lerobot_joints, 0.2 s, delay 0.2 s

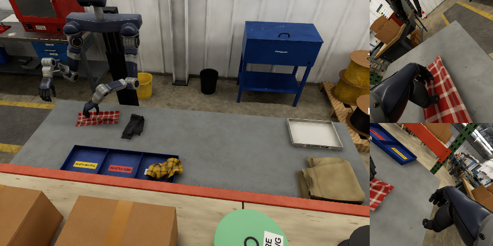R joints 54 26 -40 118 26 -88 -1, 485 -278 160, 18 2 -98, 98 5 18, 50, tips 15 14 124, 21 79 126, 4 79 125, -13 80 122, -27 81 110. L joints -3 32 -18 79 41 -85 -50, 494 -16 40, 0 -3 -100, -24 97 -3, 40, tips 15 -19 124, 21 -74 125, 4 -74 125, -12 -75 122, -28 -77 109. Torso joints 592. Base. Camera 1684 790 1183, -71 -9 -70, -11 99 -2
{"right_j1.pos": 54.3, "right_j2.pos": 26.3, "right_j3.pos": -40.5, "right_j4.pos": 117.9, "right_j5.pos": 26.2, "right_j6.pos": -88.4, "right_j7.pos": -0.9, "right_grip.pos": 52, "right_thumb_x.pos": 14.6, "right_thumb_y.pos": 14.5, "right_thumb_z.pos": 124.2, "right_index_x.pos": 21.1, "right_index_y.pos": 79.2, "right_index_z.pos": 125.5, "right_middle_x.pos": 3.8, "right_middle_y.pos": 79.4, "right_middle_z.pos": 125.3, "right_ring_x.pos": -12.7, "right_ring_y.pos": 79.7, "right_ring_z.pos": 121.6, "right_little_x.pos": -27.3, "right_little_y.pos": 81.5, "right_little_z.pos": 109.5, "left_j1.pos": -2.8, "left_j2.pos": 32.0, "left_j3.pos": -18.1, "left_j4.pos": 78.8, "left_j5.pos": 41.0, "left_j6.pos": -85.4, "left_j7.pos": -50.4, "left_grip.pos": 42, "left_thumb_x.pos": 15.0, "left_thumb_y.pos": -19.0, "left_thumb_z.pos": 124.0, "left_index_x.pos": 20.9, "left_index_y.pos": -74.5, "left_index_z.pos": 125.2, "left_middle_x.pos": 4.1, "left_middle_y.pos": -74.5, "left_middle_z.pos": 125.3, "left_ring_x.pos": -12.4, "left_ring_y.pos": -74.9, "left_ring_z.pos": 121.6, "left_little_x.pos": -27.6, "left_little_y.pos": -77.2, "left_little_z.pos": 109.3, "t1.pos": 591.5, "forward.pos": 0.0, "left.pos": 0.0, "turn_left.pos": 0.0}

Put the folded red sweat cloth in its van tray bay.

{"right_j1.pos": 54.7, "right_j2.pos": 26.2, "right_j3.pos": -40.1, "right_j4.pos": 118.7, "right_j5.pos": 26.0, "right_j6.pos": -89.3, "right_j7.pos": -0.6, "right_grip.pos": 52, "right_thumb_x.pos": 14.8, "right_thumb_y.pos": 14.5, "right_thumb_z.pos": 124.2, "right_index_x.pos": 21.1, "right_index_y.pos": 78.7, "right_index_z.pos": 125.5, "right_middle_x.pos": 3.9, "right_middle_y.pos": 79.3, "right_middle_z.pos": 125.2, "right_ring_x.pos": -12.7, "right_ring_y.pos": 79.5, "right_ring_z.pos": 121.7, "right_little_x.pos": -27.3, "right_little_y.pos": 81.6, "right_little_z.pos": 109.5, "left_j1.pos": -3.1, "left_j2.pos": 32.2, "left_j3.pos": -18.6, "left_j4.pos": 76.8, "left_j5.pos": 41.5, "left_j6.pos": -84.5, "left_j7.pos": -53.1, "left_grip.pos": 42, "left_thumb_x.pos": 15.2, "left_thumb_y.pos": -19.0, "left_thumb_z.pos": 124.0, "left_index_x.pos": 21.0, "left_index_y.pos": -74.3, "left_index_z.pos": 125.1, "left_middle_x.pos": 4.0, "left_middle_y.pos": -74.7, "left_middle_z.pos": 125.2, "left_ring_x.pos": -12.5, "left_ring_y.pos": -75.2, "left_ring_z.pos": 121.6, "left_little_x.pos": -27.5, "left_little_y.pos": -77.4, "left_little_z.pos": 109.3, "t1.pos": 591.6, "forward.pos": -0.1, "left.pos": 0.2, "turn_left.pos": 0.0}
